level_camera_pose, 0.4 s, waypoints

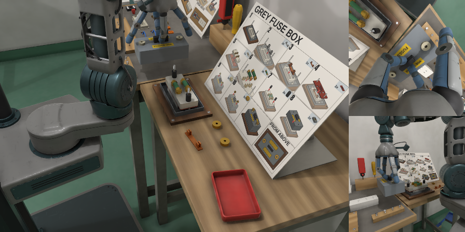R -46 497 976, 0 100 -1, -27 1 96, 8, tips 0 -13 156, 105 0 153, 0 14 156, -97 0 156. Base. Camera 633, 0 65 76, 100 0 0
R489624494500600499473501596008t500500500i500500500m500500500r500500500 B500500500

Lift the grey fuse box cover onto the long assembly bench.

R488639495500600500468500595000t500513494i501500500m500480488
